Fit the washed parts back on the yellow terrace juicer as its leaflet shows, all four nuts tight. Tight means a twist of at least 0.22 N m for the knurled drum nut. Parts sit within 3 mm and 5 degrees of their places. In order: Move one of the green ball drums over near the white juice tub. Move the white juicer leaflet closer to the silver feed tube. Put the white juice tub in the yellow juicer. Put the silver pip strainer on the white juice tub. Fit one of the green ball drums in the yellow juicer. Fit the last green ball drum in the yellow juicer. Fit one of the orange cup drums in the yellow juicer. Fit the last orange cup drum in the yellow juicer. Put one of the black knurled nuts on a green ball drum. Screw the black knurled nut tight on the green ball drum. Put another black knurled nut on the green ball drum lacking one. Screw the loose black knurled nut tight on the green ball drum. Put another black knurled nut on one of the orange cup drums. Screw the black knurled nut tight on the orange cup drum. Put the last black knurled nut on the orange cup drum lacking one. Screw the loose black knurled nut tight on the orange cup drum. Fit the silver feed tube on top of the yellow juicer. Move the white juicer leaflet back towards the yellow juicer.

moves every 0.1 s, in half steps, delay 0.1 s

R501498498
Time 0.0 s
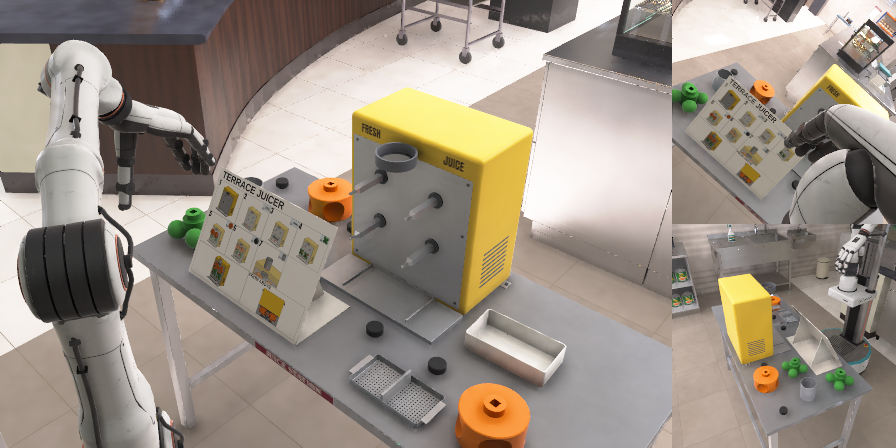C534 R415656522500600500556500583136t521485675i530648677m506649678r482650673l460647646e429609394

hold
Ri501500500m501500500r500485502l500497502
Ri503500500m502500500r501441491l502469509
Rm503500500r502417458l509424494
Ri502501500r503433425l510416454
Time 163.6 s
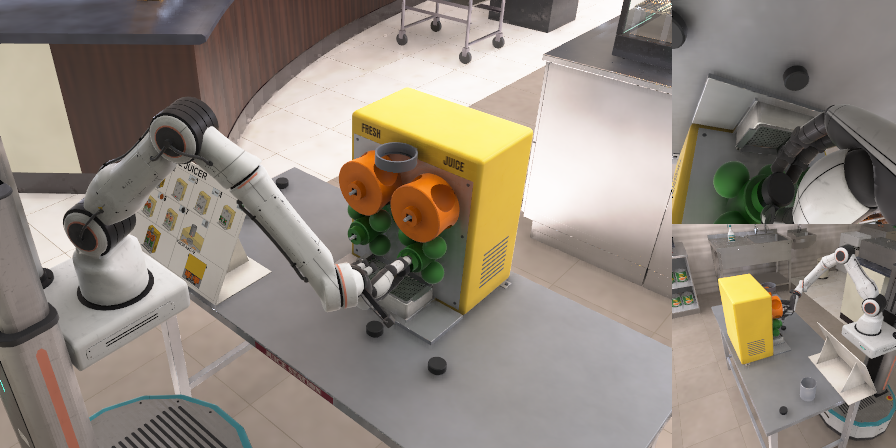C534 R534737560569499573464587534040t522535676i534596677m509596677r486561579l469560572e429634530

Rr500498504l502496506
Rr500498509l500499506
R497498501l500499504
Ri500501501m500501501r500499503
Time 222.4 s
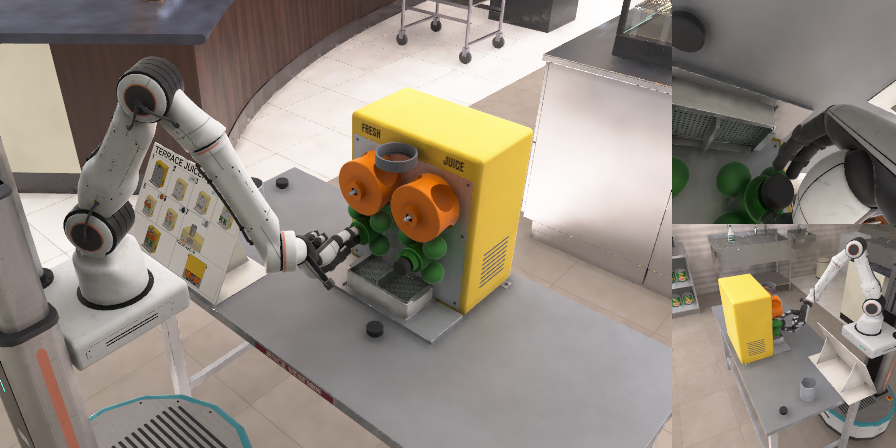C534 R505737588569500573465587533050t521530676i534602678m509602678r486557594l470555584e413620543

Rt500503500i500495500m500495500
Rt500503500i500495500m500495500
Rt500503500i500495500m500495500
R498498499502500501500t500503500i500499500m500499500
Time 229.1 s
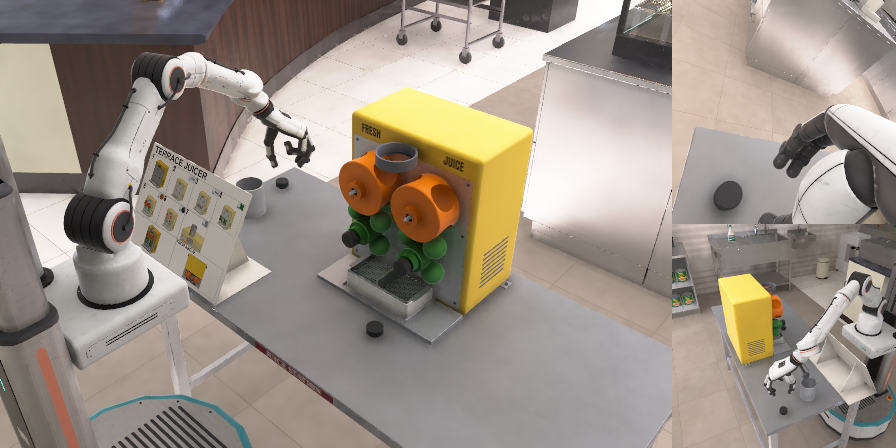C534 R456754721496600497592504539057t521527676i534605678m509606678r486557594l470556585e397644617

R479548533507482492500
R489540513505492498500
R498522499
hold
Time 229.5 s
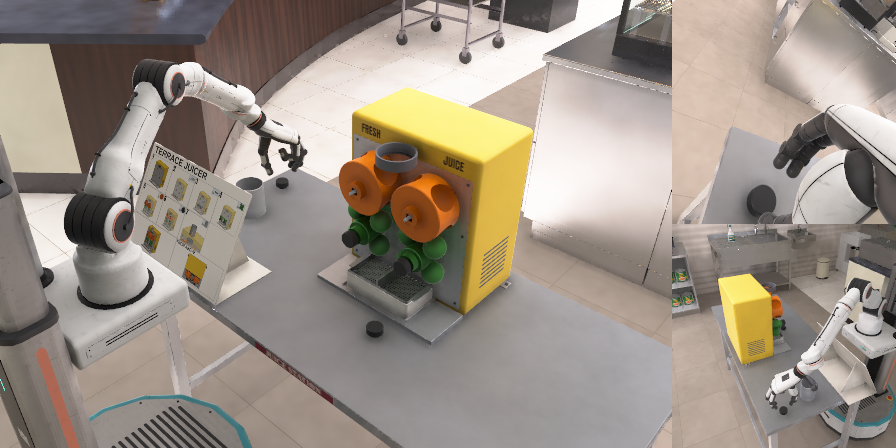C534 R452762726500600499588501547057t521527676i534605678m509606678r486557594l470556585e396648621

R504498495503500499500
hold
hold
hold
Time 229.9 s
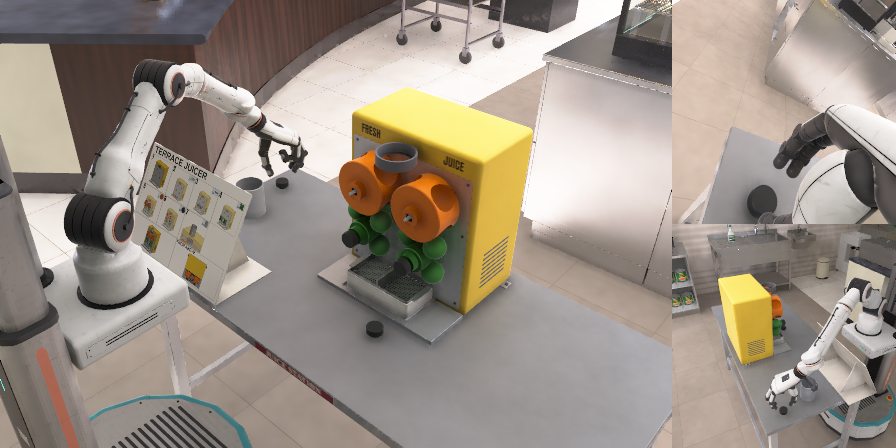C534 R453762726500600500588500548057t521527676i534605678m509606678r486557594l470556585e396648620

hold
R501496496
R502496494
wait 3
R499524497
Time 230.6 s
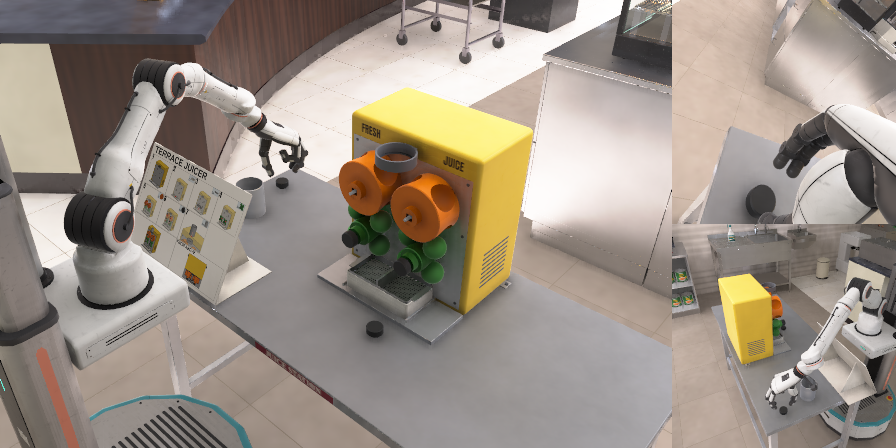C534 R453762726500600500588500547057t521527676i534605678m509606678r486557594l470556585e396648620

R501548498
R501556498
R501542498
R499522497
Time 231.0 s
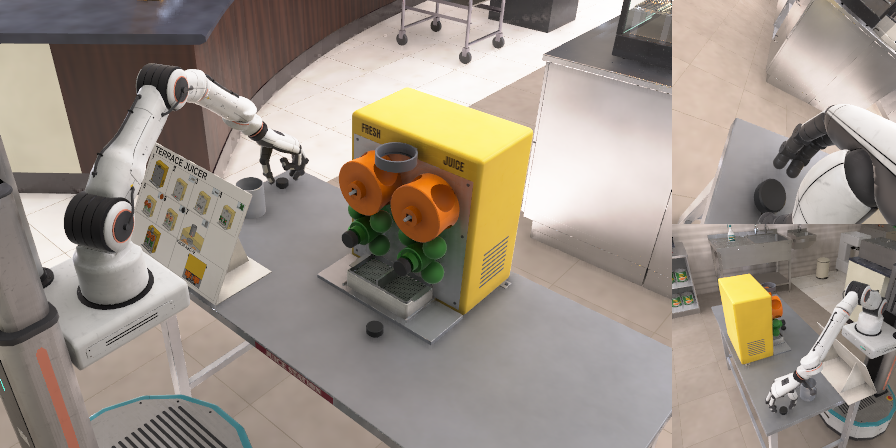C534 R453772726500600500588500547057t521527676i534605678m509606678r486557594l470556585e397653623

hold
hold
hold
hold
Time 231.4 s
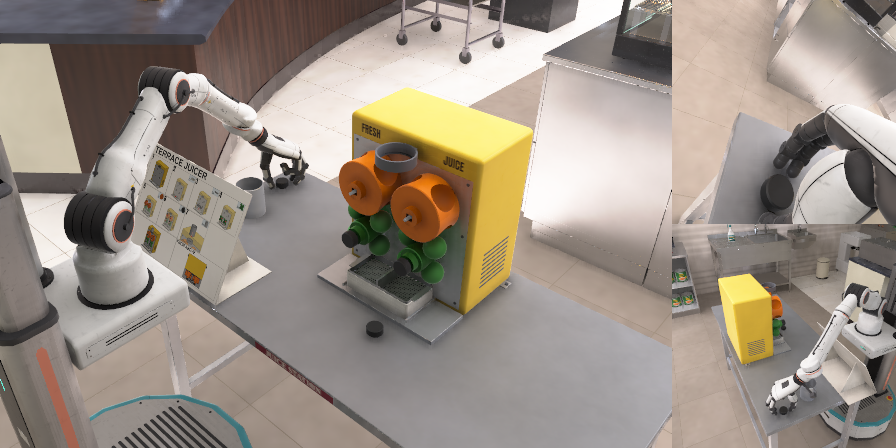C534 R453774726500600500588500547057t521527676i534605678m509606678r486557594l470556585e397653623

Rt500504500i500495500m500494499
hold
Rt500504501i500495500m500494500
Rt500503500i500494500m500495500
Rt500504500m500495500
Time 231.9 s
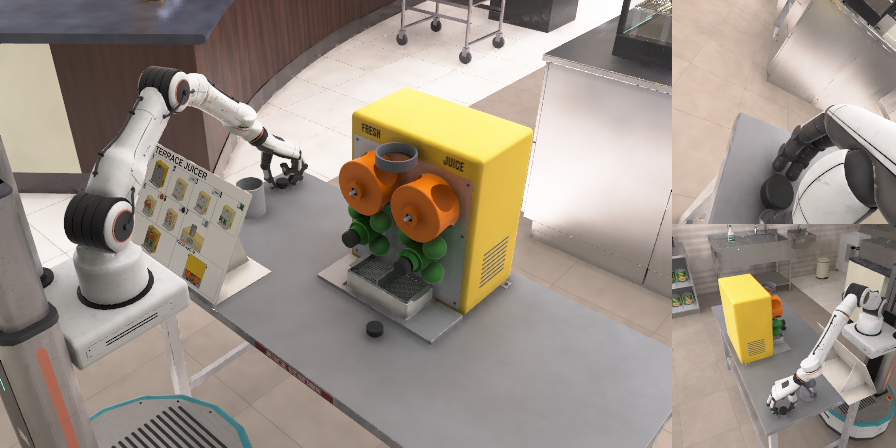C534 R453774726500600500588500547045t522532677i534599678m509598678r486557594l470556585e397653623

Rt500505500i500494500m500495500
Ri500494500m500495500
Rt500504500i500494500m500495500
Rt499500500i500499500m500495500
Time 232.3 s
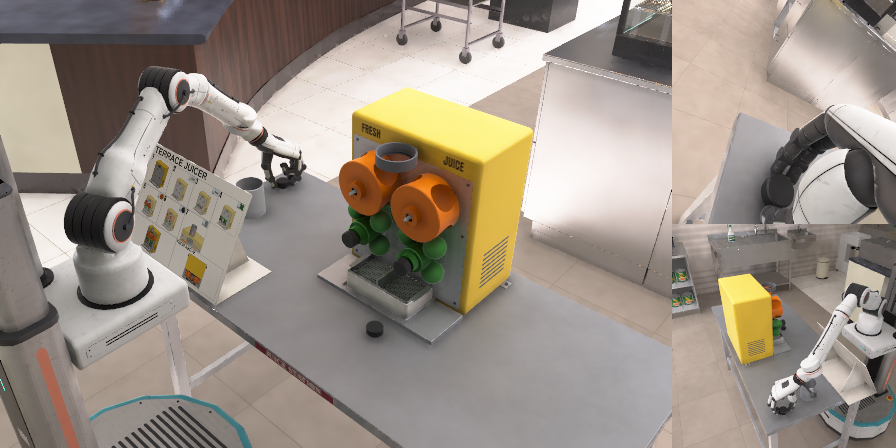C534 R453774726500600500588500547036t522535677i534593679m509593678r486557594l470556585e397653623

Rm500499500
Rt500508499i499495499m500498499r500500499l500500499
Rt501513497i499493498m500497498r500500496l500500496
Rl501500496
Rt501512497i499493498m500496498r500500496l501501496
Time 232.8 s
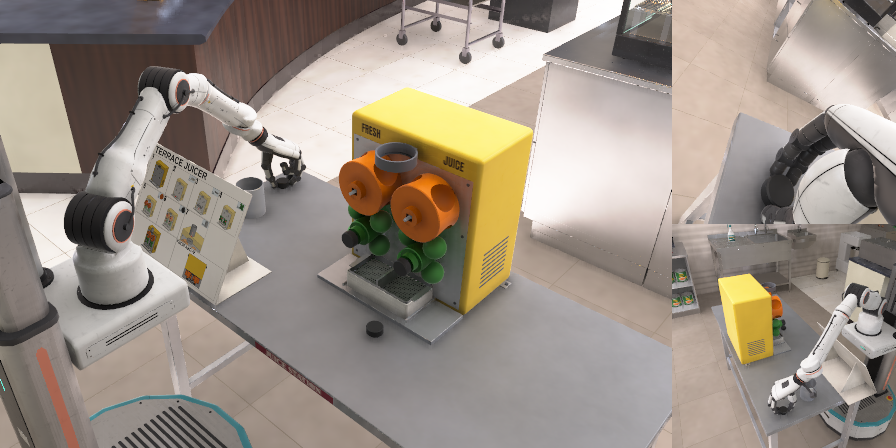C534 R453774726500600500588500547034t521537677i534592678m509591678r486557591l470556582e397653623

Rt501511498r500500496l501501496
R501486498r500500496
R502464501499498497500r500501496l500501497
R507440505498494493500r499501496l500501497
